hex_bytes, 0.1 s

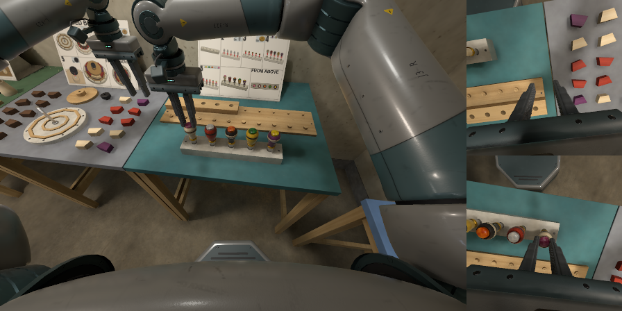R -145 343 388, 0 100 0, -99 0 12, 23. L -341 319 522, 0 100 0, -99 0 13, 42. Base. Camera 470, 0 80 59, 100 0 0

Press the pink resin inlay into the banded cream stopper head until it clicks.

7FE8017FA800800800FF8800800800800800800ABA800800800
